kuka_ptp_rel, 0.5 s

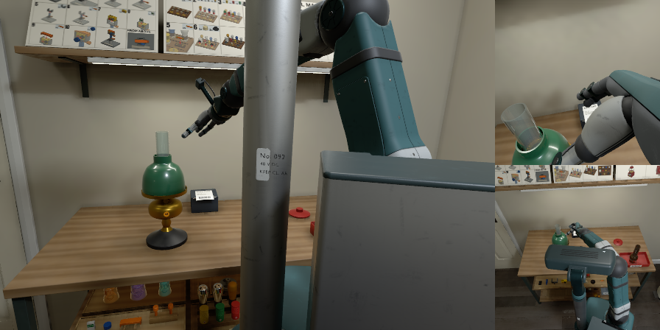R joints -46 13 101 8 64, 484 496 392, -1 77 -64, 100 1 -1, 96, tips 15 -11 124, 21 104 125, 4 104 126. Torso joints 618. Camera -349 129 504, 95 21 -23, 22 -97 2

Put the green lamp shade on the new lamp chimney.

PTP_REL {A1 0.95, A2 -10.06, A3 8.63, A4 1.28, A5 -0.32}
